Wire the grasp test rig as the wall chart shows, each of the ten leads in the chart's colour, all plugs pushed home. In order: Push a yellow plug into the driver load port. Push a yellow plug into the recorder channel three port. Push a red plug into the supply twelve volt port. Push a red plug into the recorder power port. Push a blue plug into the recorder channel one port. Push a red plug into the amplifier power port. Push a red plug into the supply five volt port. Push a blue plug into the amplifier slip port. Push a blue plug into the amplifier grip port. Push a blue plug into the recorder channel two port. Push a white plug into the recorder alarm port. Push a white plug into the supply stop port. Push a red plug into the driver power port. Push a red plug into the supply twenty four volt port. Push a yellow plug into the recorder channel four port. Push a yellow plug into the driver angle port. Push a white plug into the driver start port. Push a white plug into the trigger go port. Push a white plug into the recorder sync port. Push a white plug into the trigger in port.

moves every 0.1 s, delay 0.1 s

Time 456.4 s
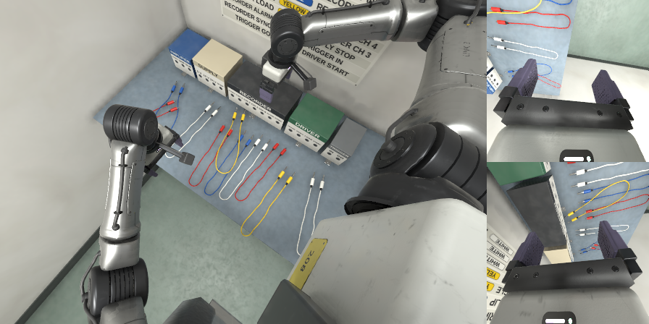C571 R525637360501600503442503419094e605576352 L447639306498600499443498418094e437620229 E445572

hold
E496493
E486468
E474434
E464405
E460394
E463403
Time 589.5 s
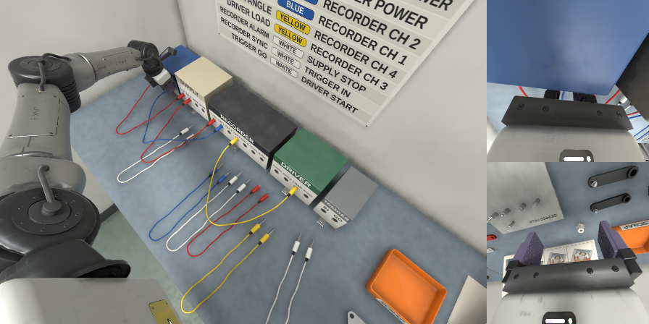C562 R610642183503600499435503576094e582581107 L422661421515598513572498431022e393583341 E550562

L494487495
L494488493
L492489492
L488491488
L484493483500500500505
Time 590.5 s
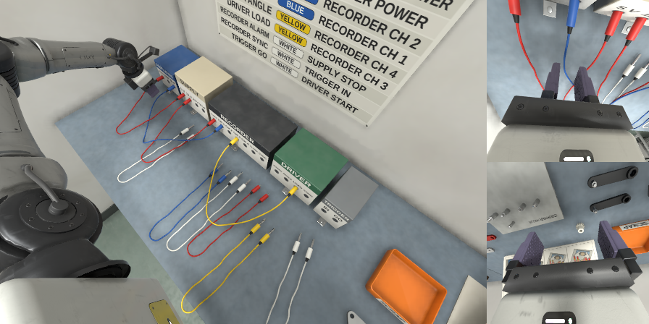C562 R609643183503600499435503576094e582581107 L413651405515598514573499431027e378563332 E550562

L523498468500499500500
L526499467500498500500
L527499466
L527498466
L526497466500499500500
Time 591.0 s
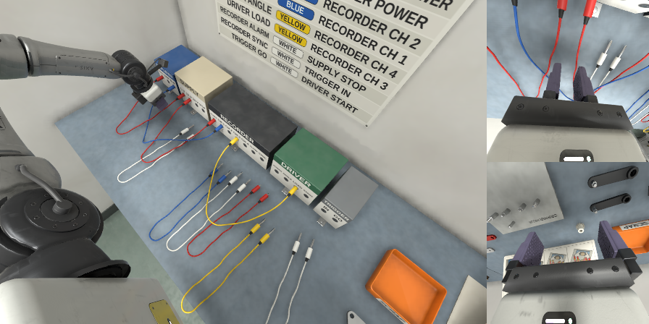C562 R609642183503600499435503576094e582581107 L426650387515598514574498433024e376557329 E550562

L525496466e497498497
L525497466499499500500
L525498466499498500500
L525500467
L525504467
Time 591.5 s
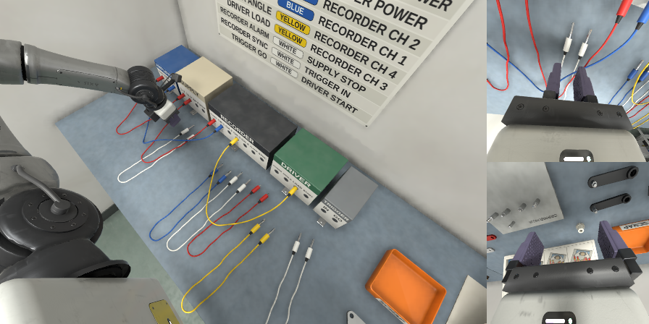C562 R609643183503600499435503576094e582581107 L440649368514598514576499435024e375557329 E550562

L525508466
L526511466
L526512467
L526511468
L525510471
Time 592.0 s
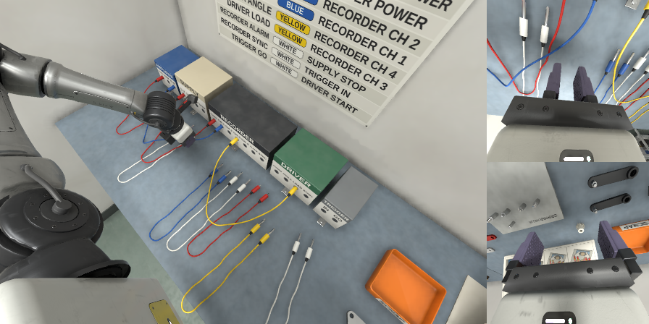C562 R609643183503600499435503576094e582581107 L455654350514598514576498435024e380567334 E550562

L522509476
L518508480
L512509486
L506511491
L502514496
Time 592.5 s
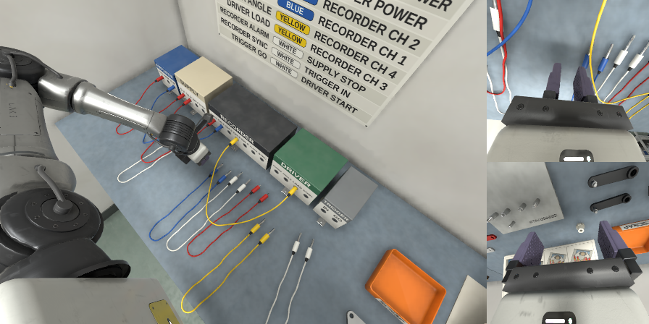C562 R609643183503600499435503576094e582581107 L464659339514598514576498435024e386578337 E550562

L501515499
L500516499
L500515499
L501513499
L503510499
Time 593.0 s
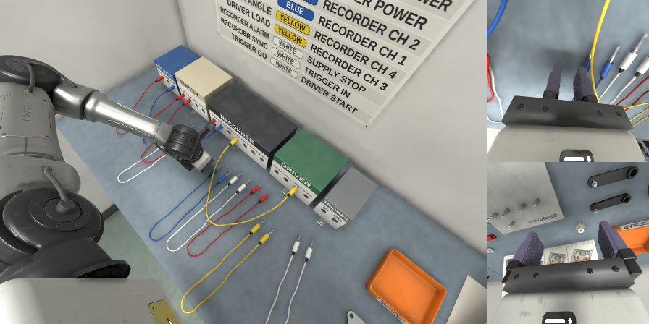C562 R609643183503600499435503576094e582581107 L465667338514598514576498435024e388583338 E550562

L504507497
L504504496
L505502496
L506501495
L506500494
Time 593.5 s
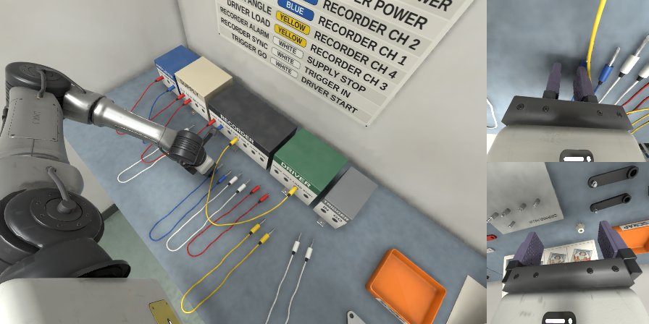C562 R609643183503600499435503576094e582581107 L467670336514598514576498435024e390587339 E550562

L506500494
L507500494
L507500494
L506502495
L504504497
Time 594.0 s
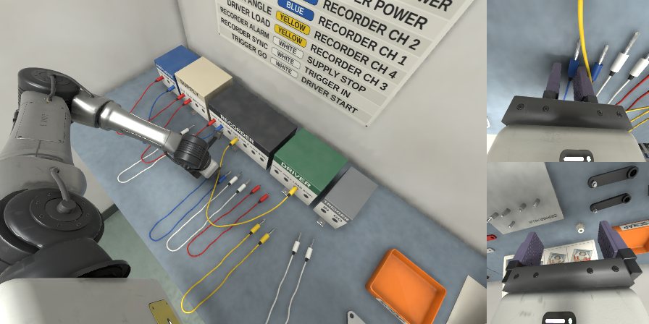C562 R609643183503600499435503576094e582581107 L471670333514598514576498435024e392591339 E550562

L502507498
L501507499
L500505500
hold
hold
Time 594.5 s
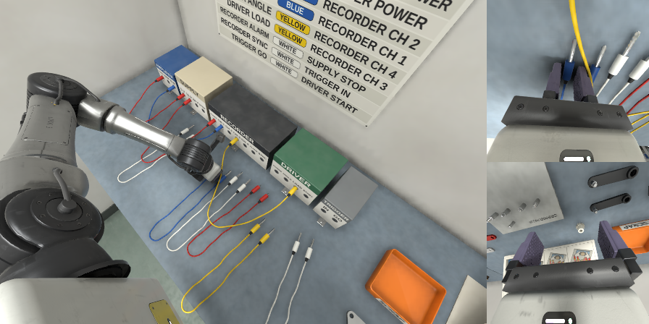C562 R609643183503600499435503576094e582581107 L472673332514598514576498435024e393593339 E550562

hold
L500499500500500500476
hold
L500500500
hold
hold
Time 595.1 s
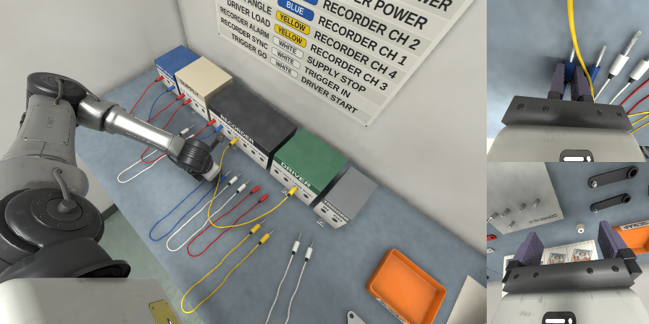C562 R609643183503600499435503576094e582581107 L472673332514598514576498435013e393593339 E550562

hold
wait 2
L497499501
L494497503
L492496505
L492496506
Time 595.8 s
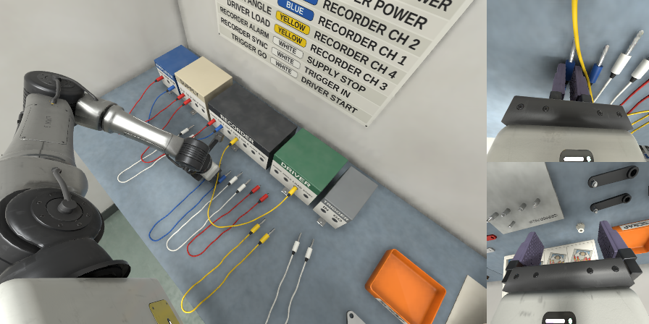C562 R609643183503600499435503576094e582581107 L470672333514598514576498435012e392590339 E550562

L492495506
L491493506
L489490508
L487486510
L486483511
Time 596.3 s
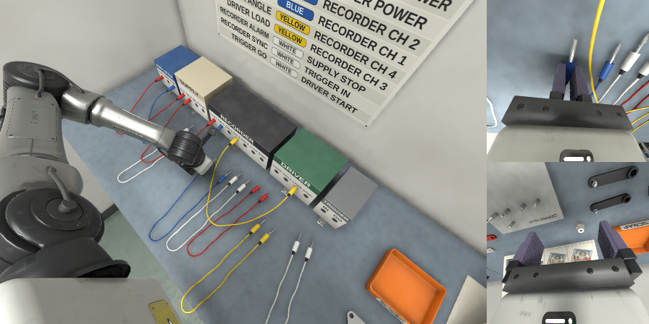C562 R609643183503600499435503576094e582581107 L464668337514598514576498435012e387582338 E550562

L486482511
L486478512501501500500
L484474513501501501500
L483471515501501501500
L482469516501502501500
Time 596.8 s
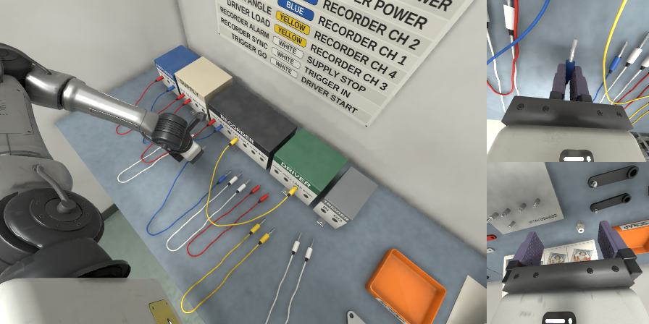C562 R609643183503600499435503576094e582581107 L456656343514598515576499434012e380566334 E550562

L482468515e485470484
L482467515501501501500
L483469515501502501500
L483472516501502502500
L481475518
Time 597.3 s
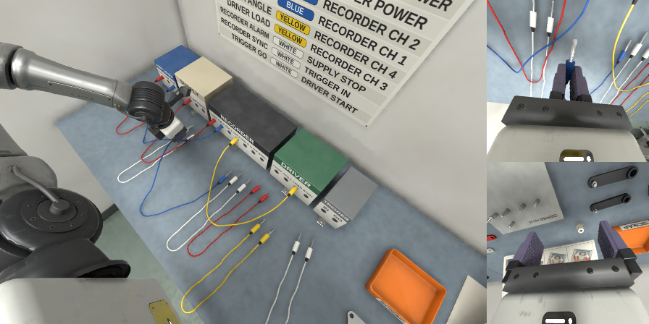C562 R609643183503600499435503576094e582581107 L446638352512598516573502432012e372550324 E550562

L479479520501501501500
L477486522501501501500
L474492525502500502500
L473497527502500502500
L473500527502500502500
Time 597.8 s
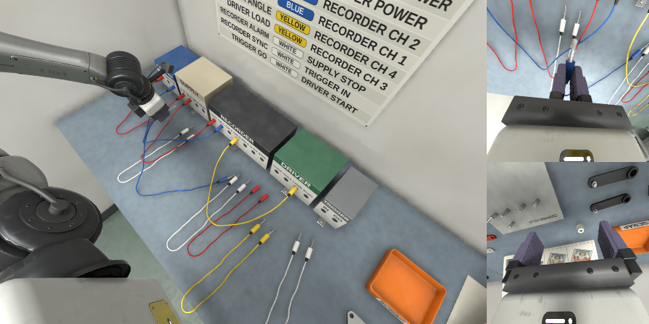C562 R609643183503600499435503576094e582581107 L433630364510598519572506431012e369542318 E550562

L473501528502500502500
L473501529503500503500
L473500529
L473500528502500502500
L472500528502500502500
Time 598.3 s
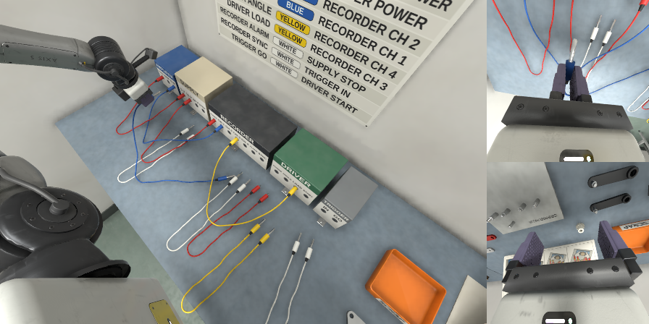C562 R609643183503600499435503576094e582581107 L418630379506597522572511431012e369541317 E550562

L473502528502500502500e499508502
L476506527502500502500
L479511525502500502500
L482518523502499502500
L485525522
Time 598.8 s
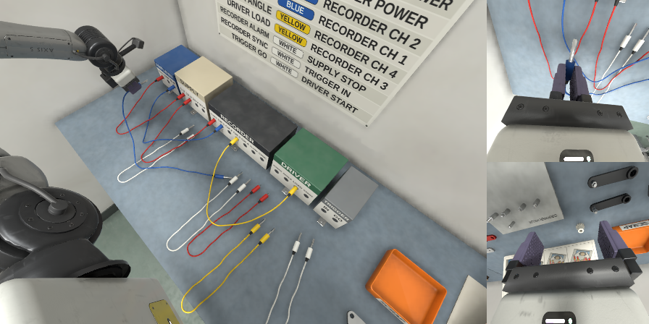C562 R609642183503600499435503576094e582581107 L405633394503597525571515432012e370547321 E550562

L488528522502500501500
L489529522
L490530522501500501500
L492530522501500502500
L499529519501500501500
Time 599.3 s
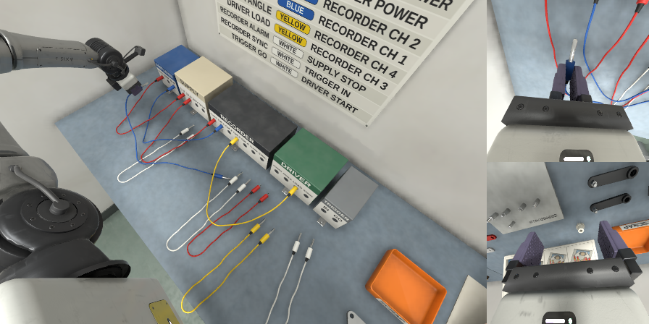C562 R609643183503600499435503576094e582581107 L398649406501596527571518432012e376560330 E550562

L504526516
L506520513
L506514510
L505509507
L505505506
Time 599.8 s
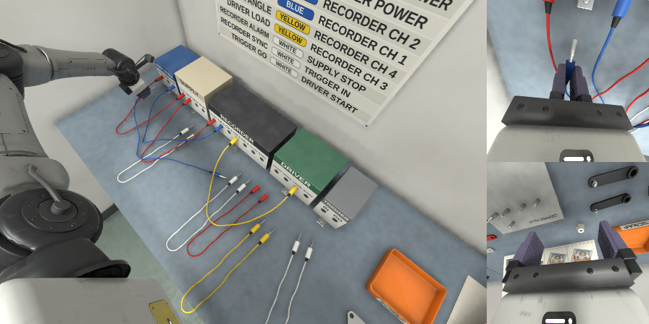C562 R609643183503600499435503576094e582581107 L400661414501596527571519432012e381571335 E550562

L506502506
L506501506
L506500506
L506500505
L505500505
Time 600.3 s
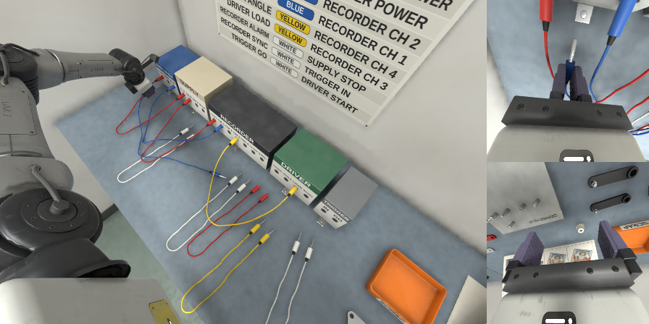C562 R609643183503600499435503576094e582581107 L403662417501596527571519432012e384574336 E550562

L505500505
hold
L501500501
hold
hold
L502500501
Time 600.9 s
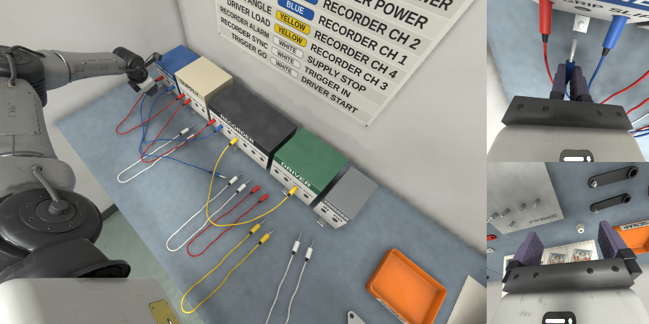C562 R609643183503600499435503576094e582581107 L405662419501596527571519432012e385576337 E550562

L504500503
L506500505
L507500507
L506500506
L505500505
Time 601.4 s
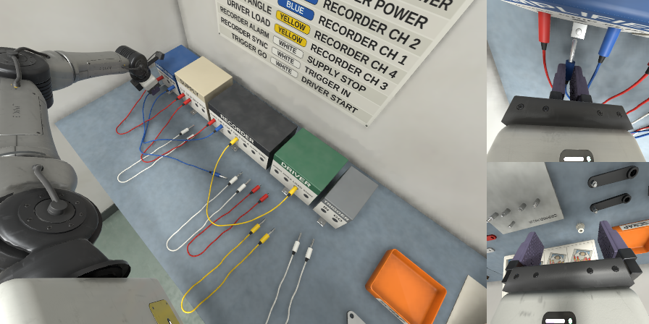C562 R609643183503600499435503576094e582581107 L408662421501596527571519432012e387578338 E550562

L504499504
L504500504
L503500503
L503500502
L502500502
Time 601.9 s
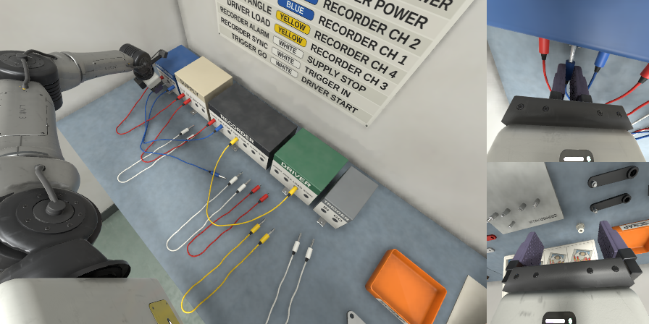C562 R609643183503600499435503576094e582581107 L410662423501596527571519432012e389580339 E550562

L502500502
L502500503
L502500503
hold
hold
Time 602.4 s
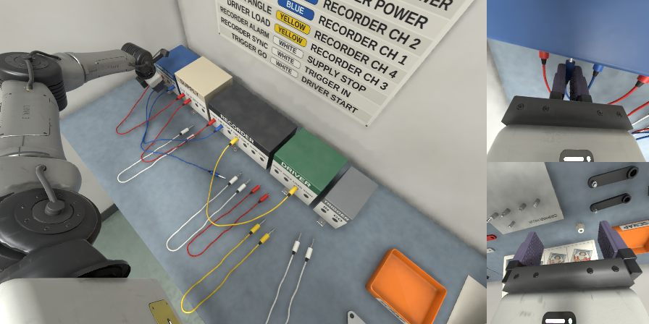C562 R609643183503600499435503576094e582581107 L411662424500596527571519432012e390581340 E550562

hold
L502500502
L503500503
L503500504
L503500504
L504500504
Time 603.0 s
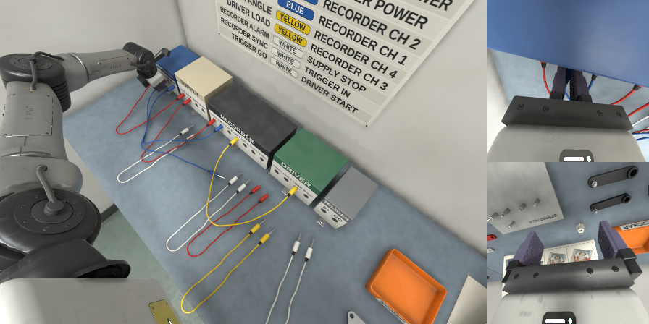C562 R609643183503600499435503576094e582581107 L412662425501596527571519432012e392582341 E550562

L505500505
L505500505
L505500505
L505500505
L506500506
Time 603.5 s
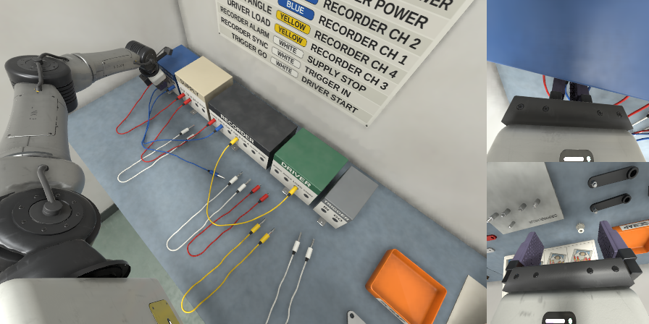C562 R609643183503600498435503576094e582581107 L413662427500596527571519432012e394584342 E550562

L507500507
L508500508
L508500507
L507500506
L506500505
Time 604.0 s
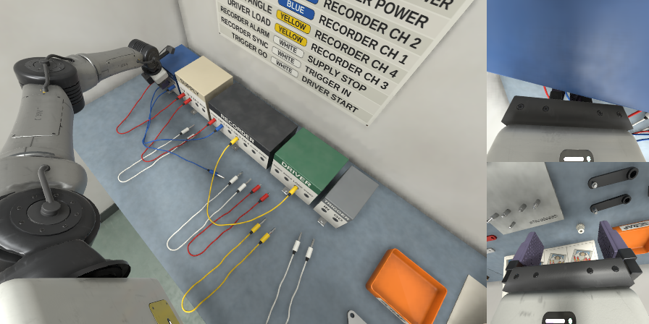C562 R611639178503600498435503576094e584578102 L416659424500596527571519432012e398582337 E550562

hold
hold
L503500502
L501500501
L500500499
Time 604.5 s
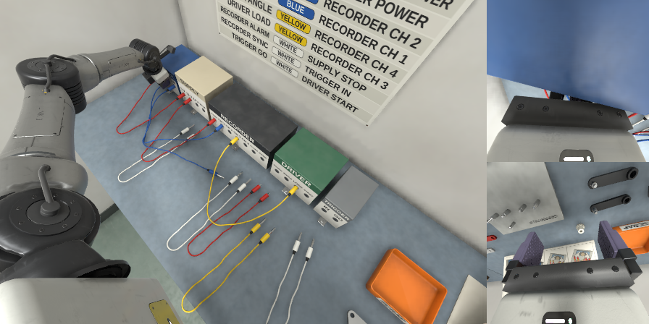C562 R611639178503600499435503576094e584578102 L417658424500596527571519432012e398582337 E550562

L499500498
hold
hold
L499499498500500500514
L499499498500500500510
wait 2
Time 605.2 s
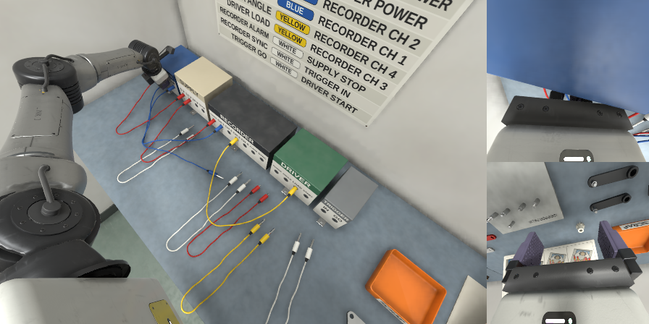C562 R609643183503600499435503576094e582581107 L415662429500596528572519433012e395585342 E550562

hold
hold
hold
L499497498
L498493496
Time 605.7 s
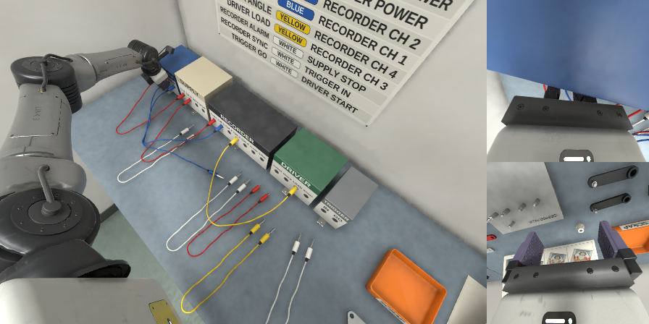C562 R609643183503600499435503576094e582581107 L415661428501596528571519433022e394584342 E550562

L497489495
L497488494
L496489492
L494490490499500500504
L490491486
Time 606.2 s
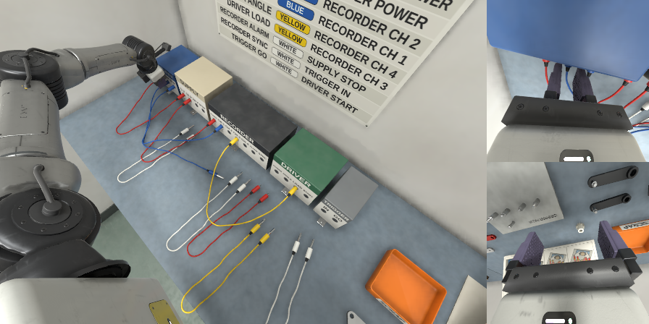C562 R609643183503600499435503576094e582581107 L413656425500596528571519433022e388578339 E550562

L485493482500500500503
L482494479
L485495477500501500500
L498495474499506500500
L512496472497511499500
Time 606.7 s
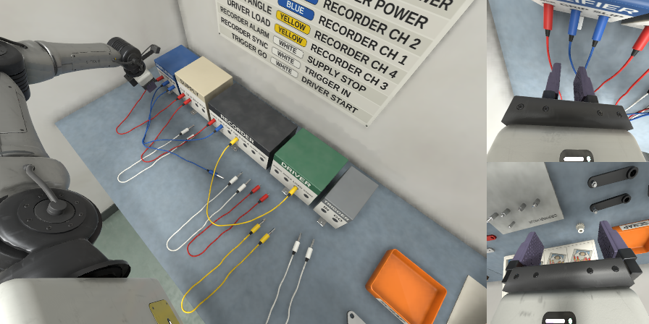C562 R609643183503600499435503576094e582581107 L406652414501596528570519431025e379566333 E550562

L521497469497514499500
L525497466497516500500e491489491
L526497465497516500500
L527496466497516499500
L527496466497516499500
